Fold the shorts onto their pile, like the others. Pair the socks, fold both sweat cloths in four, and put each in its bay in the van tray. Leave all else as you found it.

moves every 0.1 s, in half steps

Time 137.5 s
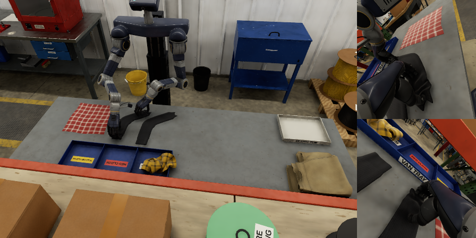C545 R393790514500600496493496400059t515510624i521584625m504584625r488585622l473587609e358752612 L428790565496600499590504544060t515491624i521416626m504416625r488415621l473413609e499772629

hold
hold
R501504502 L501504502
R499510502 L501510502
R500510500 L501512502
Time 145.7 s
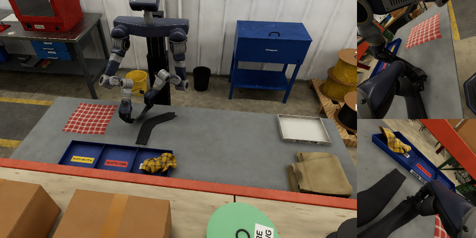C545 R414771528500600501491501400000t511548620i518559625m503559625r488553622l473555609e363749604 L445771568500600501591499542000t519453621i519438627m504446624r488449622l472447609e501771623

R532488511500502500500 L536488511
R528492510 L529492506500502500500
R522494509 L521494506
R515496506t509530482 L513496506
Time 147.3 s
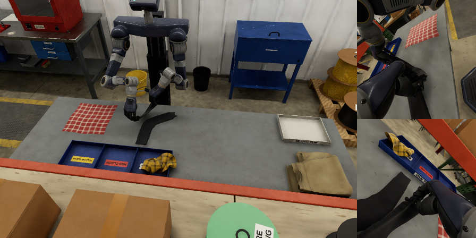C545 R421769530500600501490501401000t514549620i525558626m504560625r488552622l473554609e367748601 L453769569501600501591499541000t519453621i519438627m504446624r488449622l472447609e501771625

R522502483 L522504483
R525504480 L526504481
R524504482e514484479 L528506481
R522506483 L526508483
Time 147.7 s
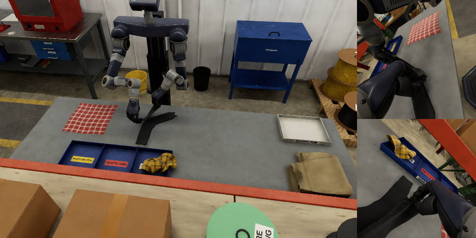C545 R426770526500600502490501401000t514549620i525558626m504560625r488552622l473554609e371746597 L457770566500600501591499541000t519453621i519438627m504446624r488449622l472447609e502771623

R519506485 L521512485
R518508487 L518514487
R518514489 L515518490
R515520490 L515522492
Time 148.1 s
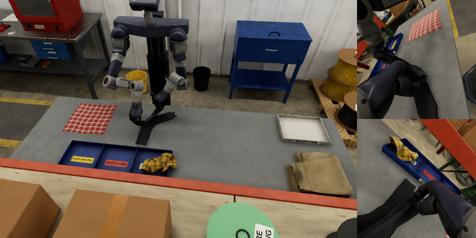C545 R431773522500600501490501401000t514549620i525558626m504560625r488552622l473554609e374744594 L463773562500600502591499540000t519453621i519438627m504446624r488449622l472447609e502771624

R513526491 L512528493
R512530493 L510530493
R512532495 L510530493
R510530495 L510528493498498499500
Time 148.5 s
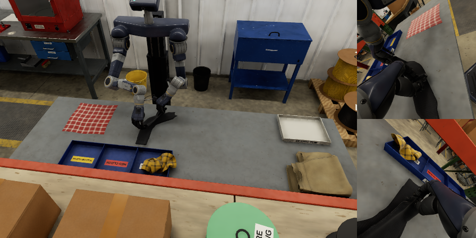C545 R434780520500600502490502401000t514549620i525558626m504560625r488552622l473554609e377745595 L465780559500600501591499540000t519453621i519438627m504446624r488449622l472447609e500772628

R508530494 L510530495
R508528494498502499500 L510528495
R507526496 L509526496498500499500
R505522497498500499500 L507524498
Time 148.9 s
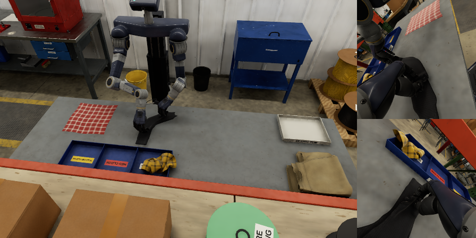C545 R436786518500600501489501401000t514549620i525558626m504560625r488552622l473554609e379747595 L468786558501600501591499541000t519453621i519438627m504446624r488449622l472447609e499772631

R502518499498500499500 L504518499498500501500
R502512499 L502510501
R502504501 L499506502
L499502502
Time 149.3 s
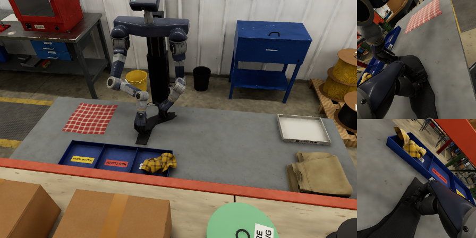C545 R436789517500600500489500401000t514549620i525558626m504560625r488552622l473554609e380747595 L468790557500600500591500541000t519453621i519438627m504446624r488449622l472447609e498772633

hold
hold
R499500502 L500500500
R501504502 L504502495
R504506501 L504504493
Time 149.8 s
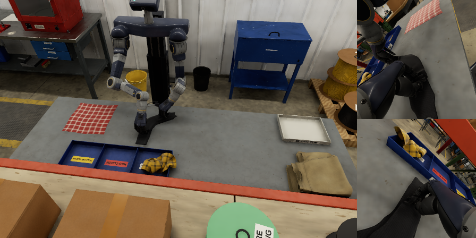C545 R437790517500600500489500401000t514549620i525558626m504560625r488552622l473554609e380748596 L469790557500600500591500541000t519453621i519438627m504446624r488449622l472447609e498772633

R504506501 L504504493
R502504501 L504504495
L501502498
R498500499t506525485i495480491m500488495r500501500l500501500 L501500502t501473484i500527489m500508496r500499500
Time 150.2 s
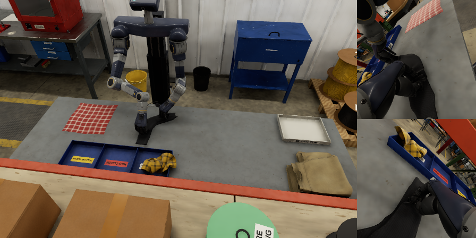C545 R437791517500600500489500401000t514549620i525558626m504560625r488552622l473554609e381748596 L469790555500600499591500541000t519453621i520438627m504446624r488449622l472447609e498772632

R497498495t504510495i496488495m500493497r500504500l500504500 L505498504t499488494i501518494m500503499r500496500l500496500
R498496491t502488502i496502499m500502499r500511500l500508500 L508498507t496510502i501503498m500493501r500492500l500490500
R499498489t501479504i497507500m500506500r500509499l500511500 L508498507t495517503i499498498m500490501r500487500l499489500
R499500489t502479504i497507500r500509500l500507500 L508500507t494518503m500489501r500491500l500491500
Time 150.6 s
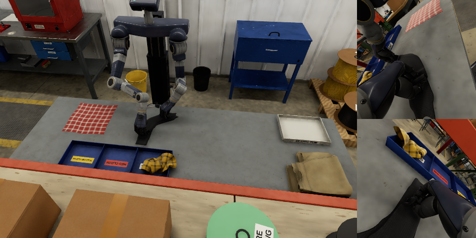C545 R437790515500600500489500401005t514540622i522560625m504561625r488561622l473562609e381747594 L471790556500600500591500541006t517461623i522439625m504441624r488442622l472438609e498772633

R498498491t501476502i499513500m500511500r500510500l500509500 L508500507t496520502i499491500m500487501r500490500l500491500
R498498491i500506500m500505500r500507500l500507500 L510498507t499510501i500494501m500493501r500493500l501493500
R498498491t501479499i500511500m500510500r500511500l500512500 L511498505t501508500i500491500m500492500r500490500l500490500
R498498491t501488499i500504500m500504500r500506500l500507500 L509498505l500493500
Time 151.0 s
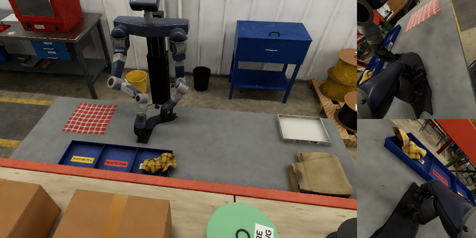C545 R437790512500600500489500401045t516513624i521573625m504573625r488573622l473575610e382745593 L473790557500600499591500541035t515479624i521429625m504428625r488429622l472426610e498772634

R497500489t501484499i500511500m500511500r500512500l500512500 L508498507t501507500i500491500m500492500r500490500l500490500
R499500489t500490499 L508500507t500505500i500495500m500495500r500495500l500495500
R498498491t500487499i500512500m500512500r500512500l500510500 L508500507t500509500i500491500m500491500r500491500l501493500
R498498491i500509500m500509500r500509500 L508500507t500506500i500495500m500495500r500495500l500495500
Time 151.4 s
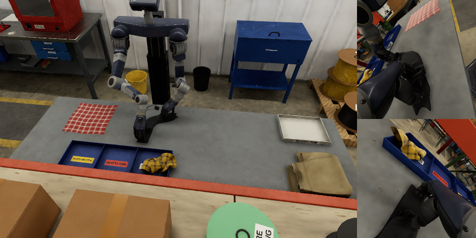C545 R436790510500600500489500401067t516501623i521583625m504583625r488583622l472585610e383744592 L475790558500600499591500541048t515485624i521421625m504421625r488421622l472419610e497772634

R499498489t500489499i500510500m500511500r500510500l500510497 L508498507t500510500i500490500m500490500r500490500l501492500
R499498489t499498501i500509500m500509500r500509500l500508497 L509498505t500505500i500495500m500495500r500495500l500495500
R496498491t499499502i500510500m500510500r500510500l500508497 L509500505t500510500i500490500m500490500r500490500l500492498
R496500491t499501502i500508500m500508500r500508500l499507497 L508500507t500505500i500495500m500495500r500495500l500496499
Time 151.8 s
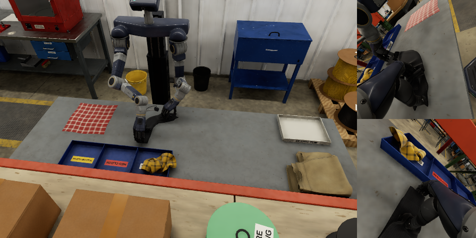C545 R436790507500600500489500401089t515493624i521598625m504597625r488598622l473596607e384743591 L478790559500600499591500541071t515496625i521410625m504410625r488409622l472409608e497772635

R498498491t500496500i500508499m500509500r500509500l500508496 L508498507t500511500i500490500m500490500r500490500l500491496
R498498493t500496499l500506497 L507498506r500493500
Rt500496499
hold
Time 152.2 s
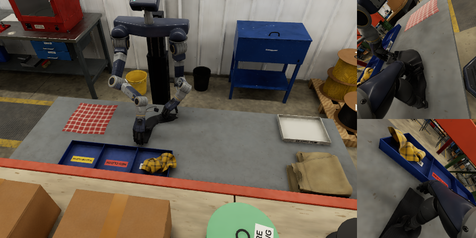C545 R436790505500600500489500401096t515488623i521603625m503604625r488605622l472603603e385742590 L479790560500600500591500541088t515505624i521402625m504402625r488402622l472401605e496772636

hold
hold
R498484501t501501500 L499484502
R498468501 L499468502
R499458502 L499458502
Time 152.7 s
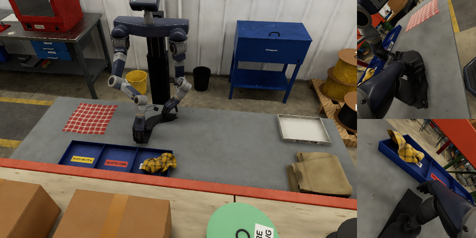C545 R436787505500600500489500401096t515489623i521604625m503604625r488605622l472603603e385741590 L479787560500600499591500541088t515505624i521402625m504402625r488402622l472401605e497772634

R499454504t500503501i500498501m501498500r500497500l500498501 L499454504t500499500r500502500l500499500
R490458507 L501458502t500495501i500503501m500501500r500506500l500505503
R480466511t499509501i500493501m500496500r500497500l500498501 L506466500t500497500i500503500m500503500r500503500l500499499
R468470516m500495500r500496500l500497502 L511472497t500496500i500504500m500505500r500504500l500502501
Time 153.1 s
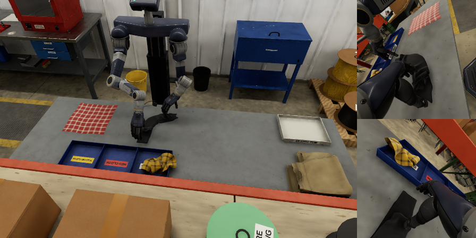C545 R434778506500600500489500401093t515493624i521600626m504602625r488602622l472601604e382740589 L480778560500600499591500541083t515502625i521404626m504403625r488406622l472404606e500772628

R457474519t500509500i500492500m500492500r500492500l500494503 L518474497t500494499i500506499m500508500r500504500l500505502
R451480519i500491500m500488500r500489500l500493503e461508514 L520480497t500497500i500504500m500505500l500509504
R453486520t500508500i500490500m500488500r500489500l500489504e462508516 L520488497t500496500i500504500m500505500r500505500
R460494515i500492500m500495500r500496500l500495502e473508515 L515492498t500495500i500505500m500505500r500505500l500506501
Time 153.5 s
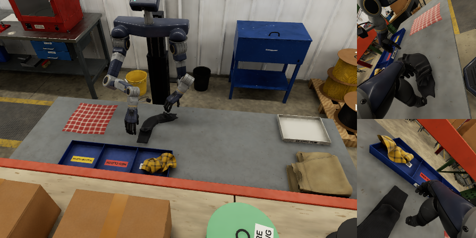C545 R424774510500600500489500401071t515502624i521589626m504589625r488590622l473590609e374742592 L484774559500600499591500541072t515497625i521410626m504410625r488410622l472410609e503771624

R471498513t500506500i500498499m500495500r500496500l500497500 L513496500t500496500m500505500r500505500
R484498506i500501500m500499500r500496500 Lt500496500i500504500
R495498503t501514500i500495500m500495500 Lt500496500
Rt500503500i500497500m500499500 Lt501488500i500506500m500503500
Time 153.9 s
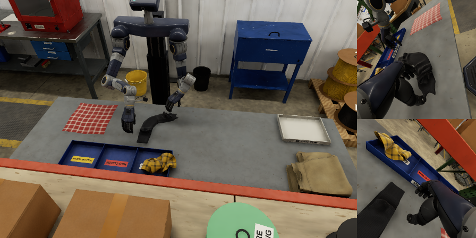C545 R420773511500600500489500401060t515510624i521585626m504585625r488585622l473587609e371743594 L485773558500600500591500541062t515492625i521415625m504415625r488415622l472414609e504771623

Rt500511499i500492499m500496499 Lt500498500i500502500m500501500
Rt499494500i500502500m500501500 Lt500502500i500499500
Rm500501500 L499498502
Rt500493500
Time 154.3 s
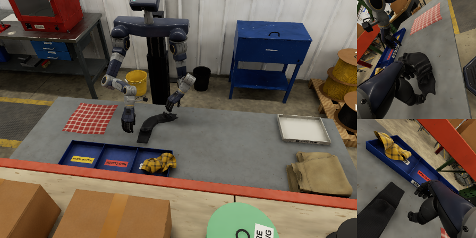C545 R420773511500600500489500401057t515512624i521583626m504584625r488585622l473587609e371743594 L485773558500600500591500541059t515490625i521416625m504416625r488415622l472413609e504771623

L498498501
hold
hold
hold
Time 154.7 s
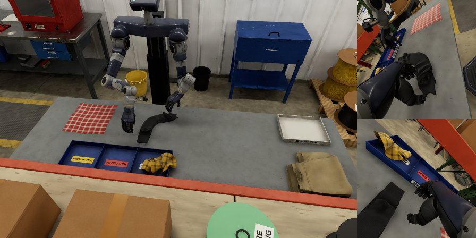C545 R420773511500600500489500401060t515509624i521584626m504584625r488585622l473587609e371743594 L485773558500600500591500541060t515491625i521416625m504416625r488415622l472413609e504771623

R484494504498498499500 L482500497500494500500t500501500m500499500l500499500
R467488505498496499500 L465500490500486500500t500502500i500498500m500498500r500498500l501500501
R450482506498492499500 L449500483500480500500
R437478509498490501500 L440502478500476500500t500503500i500497500m500497500r500497500l500498500
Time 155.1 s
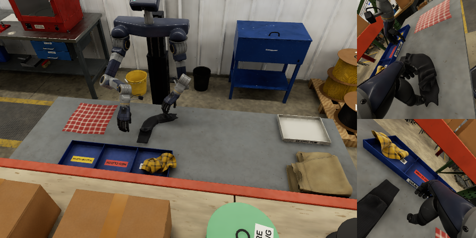C545 R411771512500600499494499400060t515509624i521584626m504584625r488585622l473587609e367744597 L477774555500600500586500551063t515492625i521414625m504414625r488413622l473413610e503771624

R435476510496490501500 L438502478500476500500t500502500
R436476513496488499500e457502525 L441502481498478499500t500502500i500498500m500498500r500498500l500497499
R435478515498488499500e457500527 L447504482498478499500
R435478515496488501500e463502529 L451506484498480501500t500502500i500499500m500499500r500499500l500498499
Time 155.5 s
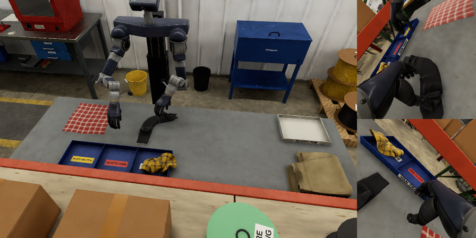C545 R397766514500600496502496400060t515509624i521584626m504584625r488585622l473587609e358745603 L464775550500600500576499566067t515494625i521412625m504412625r488411622l473410609e501771622

R437478517496486499500 L454506485498484501500
R436480519498486499500 L458506486499486502500i500499500m500499500r500499500
R437480515496486501500 L462508487500486500500
R439478516496486501500 L465512490500488500500
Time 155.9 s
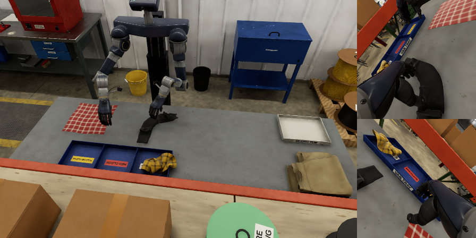C545 R382762517501600493514493401060t515509624i521584626m504584625r488585622l473587609e351746610 L455777546500600500568500574069t515495625i521411625m504411625r488410622l473412609e501771620

R439478518496486499500 L467514491500492500500
R436480519496484499500 L471516492498494501500
R436482521496484499500e471492529 L476524495498494501500
R437482523496484499500 L480532496500494500500
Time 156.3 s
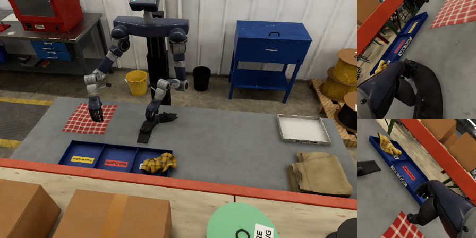C545 R368757521503599490525489404060t515509624i521584626m504584625r488585622l473587609e344746617 L448782545500600500564500577069t515495625i521411625m504411625r488410622l473412610e500771620

R445482524496484499500 L484536497
R456484521496486499500 L490536497500498500500
R468488516496488499500 L494528500
R478492512498492499500 L496518501
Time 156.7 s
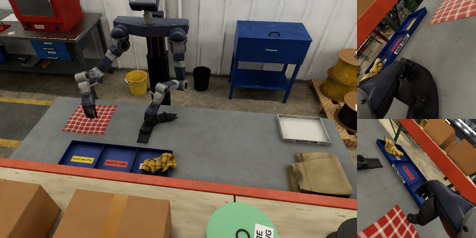C545 R359755525505599487535486407060t515509624i521584626m504584625r488585622l473587609e341745622 L446789544500600500563500578069t515495625i521411625m504411625r488410622l473412610e499771622

R488494507 L498510501
hold
hold
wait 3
R504498501 L504498501
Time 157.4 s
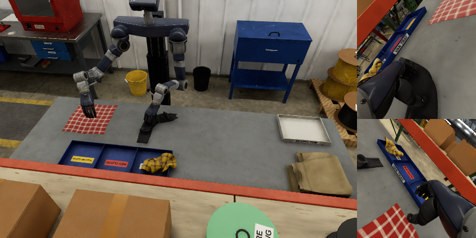C545 R358754525505599487535486408060t515509624i521584626m504584625r488585622l473587609e340745622 L445790544500600500563500578069t515495625i521411625m504411625r488410622l473412610e499771623

hold
hold
hold
L502502501
L502506501
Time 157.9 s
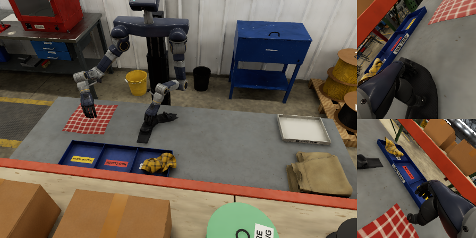C545 R358754525505599487535486408060t515509624i521584626m504584625r488585622l473587609e340745622 L446790544500600500563500578069t515495625i521411625m504411625r488410622l473412610e499771623

L501510502
L501512502
L501512502
Lm500499500
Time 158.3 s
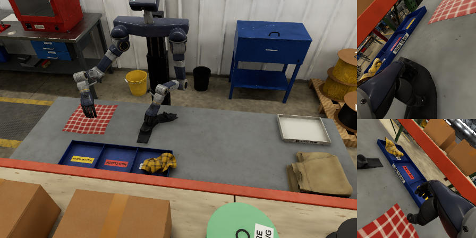C545 R358754525505599487535486408060t515509624i521584626m504584625r488585622l473587609e340745622 L446791544500600499563501578070t515496625i521411625m504412625r488410622l473412610e499771624

R502500501
hold
Lt501495500i500502500m500501500r500506500l499502500
Lt501482499i500509500m500505500l499502500
Lt502469497i500516500m500509500l499502499
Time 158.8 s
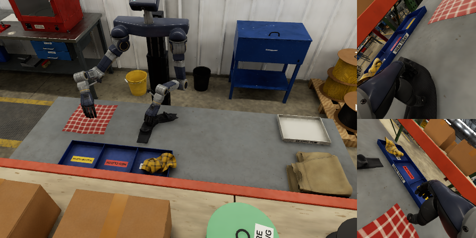C545 R358754525505599487535486408060t515509624i521584626m504584625r488585622l473587609e341745622 L446791544500600499563501578065t515492624i521413625m504413625r488415622l473416611e499771624

Lt502468495i500518499m500511499r500505500l499501499
Lt502477495i500517498m500512499r500509500l500507498
L503508505t501492498m500511499r500513500l500511499
Lt500501500i500506499m500506500
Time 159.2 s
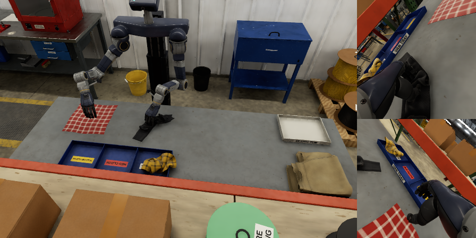C545 R358754525505599487535486408060t515509624i521584626m504584625r488585622l473587609e341745622 L445791543500600499563501578017t517462620i521432624m504427623r488424622l473423609e499771624

Lt499511503i500497501m500499501r500502500l500501500
Lt498519504i500490502m500493502r500494500l500493500
Lt499520504i500489502m500492502r500492500
Lt499517502i500488501m500492501l500495500
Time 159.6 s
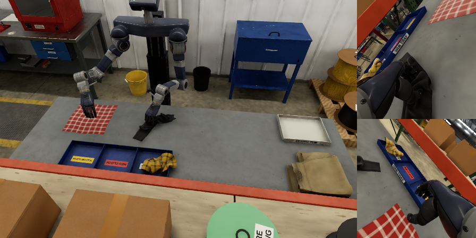C545 R358754525505599487535486408060t515509624i521584626m504584625r488585622l473587609e341745622 L446791544500600499563501578037t515477624i521427625m504424625r488423622l472421609e499771624

Lt500513501i500491500m500494501l500498500
Lt500510500i500493500
hold
Lt501497500i500499500m500499500r500504500l500504500
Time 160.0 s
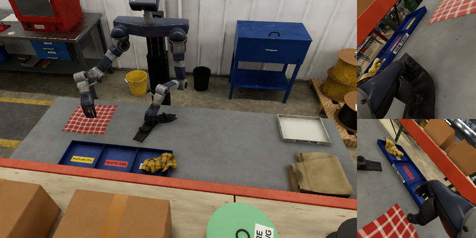C545 R358754525505599487535486408060t515509624i521584626m504584625r488585622l473587609e341745622 L446791543500600499563501578054t514489625i521419625m504420625r488421622l472419609e499771624

Lt501481498i500508500m500504500
Lt503465493i500516498m500508499
Lt505455484i500523495m500512497
Lt504466485i500521494m500513497r500505500l500505500
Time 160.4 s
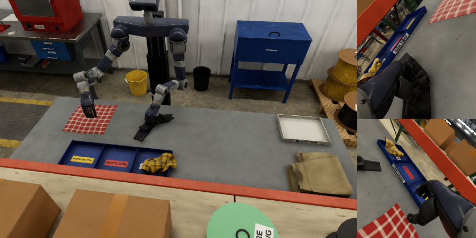C545 R358754525505599487535486408060t515509624i521584626m504584625r488585622l473587609e341745622 L446791543500600499563501578023t516465621i521429624m504425624r488425622l472423609e499771624

Lt501485494i500513497m500510499r500508500l500508500
L503506503t500498501i499508499m500505500r500508500l500508500
L501508502t499504503i499506500m500503501r500506500l500506500
Lt498509505i500503501m500501501r500505500l500505500
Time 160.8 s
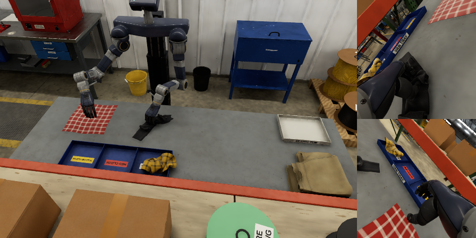C545 R358754525505599487535486408060t515509624i521584626m504584625r488585622l473587609e340745622 L445791543500600499563501578006t517455618i521435624m504433624r488433622l472432609e499771624

L503510503t498515505i500498501m500499501r500504500
Lt498513504m500498501
Lt499510502r500499500l500498500
Lt500508502i500497501r500496500l500495500
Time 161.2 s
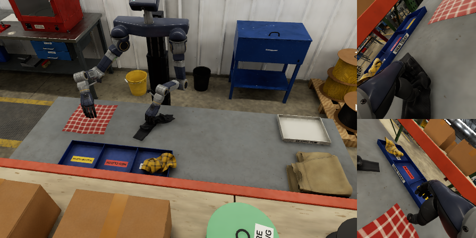C545 R358754525505599487535486408060t515509624i521584626m504584625r488585622l473587609e341745622 L446791543500600499563501578018t515468623i521435624m504433624r488436622l472434609e499771624

L503510503t500507501r500495500l500495500
Lt500500501i500498501r500502500l500502500
Lt501491498i500503499m500501500
L503508503t502482495i500507498m500503499
